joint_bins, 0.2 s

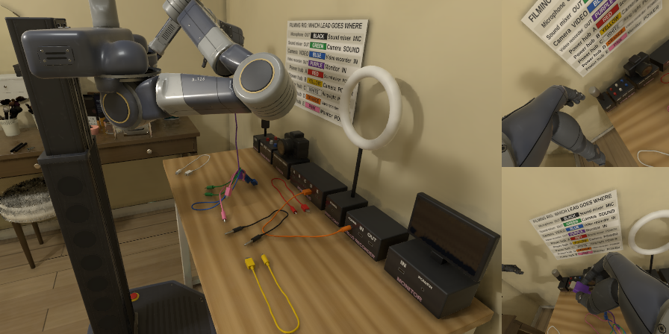R joints 37 103 -37 127 -98 86 -59, 338 20 496, 7 82 -57, 100 -9 0, 5, tips 16 33 124, 16 59 125, 6 45 62, -10 43 55, -22 42 51. L joints 86 90 -41 100 90 -102 12, 390 414 414, 0 0 -100, -100 0 0, 96, tips 15 12 123, 21 -106 124, 4 -106 125, -13 -107 122, -28 -104 102. Torso joints 576. Base. Camera 131 -900 567, 27 87 -43, 96 -29 0

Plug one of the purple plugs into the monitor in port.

128 128 128 128 128 128 128 0 128 128 128 128 128 128 128 128 128 128 128 128 128 128 128 128 128 128 128 128 128 128 255 128 128 128 128 128 128 128 128 128 128 128 128 128 128 128 128 128 128 128
